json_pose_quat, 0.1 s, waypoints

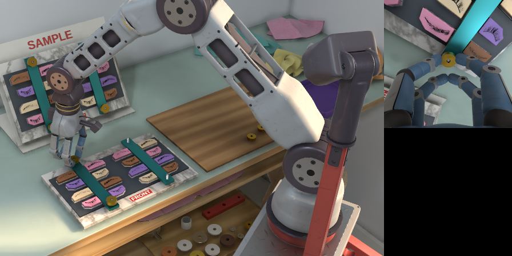R 901 78 46, 7 1 -100, -15 99 0, 20, tips 19 -16 147, 18 19 147, -18 6 142, -18 -7 142. Base. Camera 94 1056 1051, 34 -73 -59, -89 -46 5
{"arm": {"position": [0.901, 0.078, 0.046], "rotation": [0.034, -0.073, 0.997, 0.001], "gripper": 0.020, "thumb": [0.019, -0.016, 0.147], "index": [0.018, 0.019, 0.147], "middle": [-0.018, 0.006, 0.142], "ring": [-0.018, -0.007, 0.142]}, "base": [0.000, 0.000, 0.000]}

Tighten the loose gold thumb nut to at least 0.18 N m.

{"arm": {"position": [0.899, 0.065, 0.047], "rotation": [0.033, 0.289, 0.957, -0.010], "gripper": 0.005, "thumb": [0.018, -0.006, 0.142], "index": [0.018, 0.003, 0.141], "middle": [-0.018, 0.003, 0.141], "ring": [-0.018, -0.004, 0.141]}}
